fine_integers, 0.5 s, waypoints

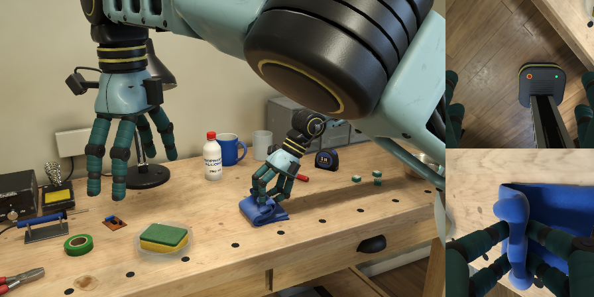R 480 -244 49, 41 39 -82, -60 -57 -57, 7, tips 19 -13 130, 19 11 129, -19 11 129, -19 -12 130. L 527 210 315, 0 0 -100, 0 -100 0, 112, tips 19 66 131, 19 -66 131, -19 -66 131, -19 66 131. Camera 225 620 524, 36 -86 -35, -93 -38 -3
48047,-24434,4923,-23619,10158,-3177,707,1853,-1269,12974,1857,1058,12914,-1857,1071,12930,-1857,-1186,12951,52696,20981,31539,-31404,0,33,11170,1857,6609,13105,1857,-6610,13103,-1857,-6610,13103,-1857,6612,13102

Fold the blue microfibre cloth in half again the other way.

47572,-24930,4066,-23621,10161,-3156,3118,1853,-2321,13092,1857,2352,13132,-1857,2284,13155,-1857,-2322,13095,52700,20962,31537,-31405,2,10,11170,1857,6609,13105,1857,-6610,13103,-1857,-6610,13103,-1857,6612,13102
